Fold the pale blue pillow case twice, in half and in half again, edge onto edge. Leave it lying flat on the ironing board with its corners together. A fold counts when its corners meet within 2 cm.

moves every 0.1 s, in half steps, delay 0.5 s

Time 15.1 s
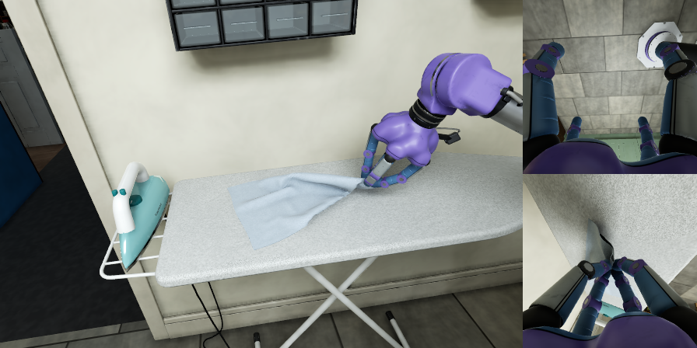C531 R559598397468589531440506420001t500493680i512505680m502513681r491501683 L451566225500600500565500576195t500610679i610500679m500390679r390500679

R511524463t500521486i469495479m498467477r536499476
R508514479t500518489i474495484m498472482r530499481
hold
Rr531499481
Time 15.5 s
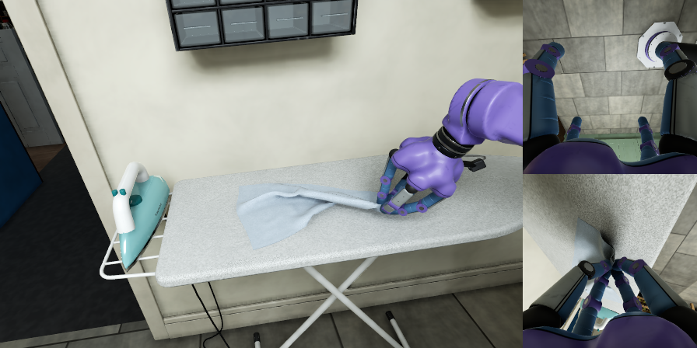C531 R563605382468590530440505420001t500493680i512505680m502513681r491501683 L451566225500600500565500576195t500610679i610500679m500390679r390500679

hold
hold
Rt500513491i479496486m498477484r525499484
Rt500489500i500496494m498499493r501499494
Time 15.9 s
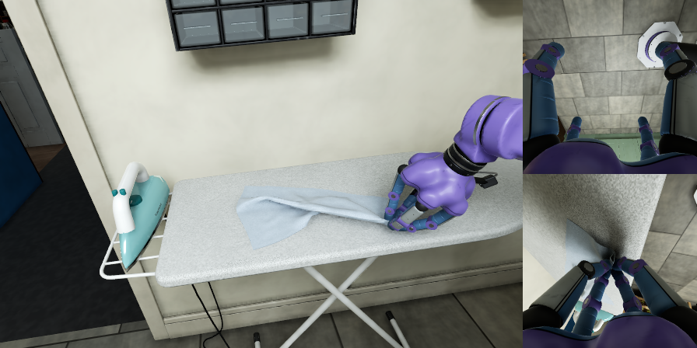C531 R565609377467590529440504420002t500492680i513505680m502514682r490501683 L451566225500600500565500576195t500610679i610500679m500390679r390500679

Rt500470500i525496499m498524497r474499497
Rt500465500i527496499m498530500r466500498
Rt500471500i533498502m499534501r463501498
Rt500485499i519499501m500519501r478500499
Rr491500499
